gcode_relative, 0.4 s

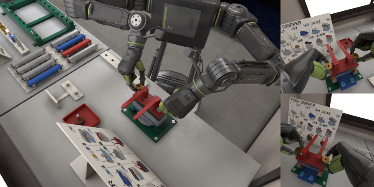R 493 -54 152, 18 40 -90, 91 -42 0, 10, tips 15 30 124, 16 64 125, 7 45 63, -10 43 56, -22 42 51. L 543 57 153, -19 -40 -90, -91 41 0, 10, tips 15 -29 124, 15 -64 126, 7 -45 62, -10 -43 56, -22 -42 51. Base. Camera 931 105 757, -55 -19 -81, -34 94 1

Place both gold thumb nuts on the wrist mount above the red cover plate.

T1 G91 G1 X0.0 Y0.1 Z-0.4 A0.2 B0.0 C0.0 S0.0
T2 G91 G1 X0.8 Y-0.3 Z-1.3 A0.0 B0.0 C0.0 S0.0
